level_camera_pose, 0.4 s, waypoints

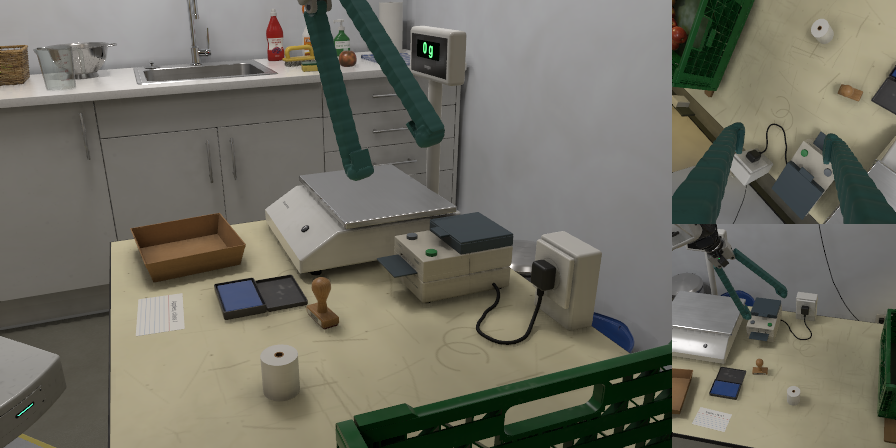R 78 252 927, 36 87 -34, -60 49 63, 135. Camera 521, -1 37 93, 100 3 0
R519563482536587466440549563135

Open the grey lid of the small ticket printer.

R535578496535594504463509592135
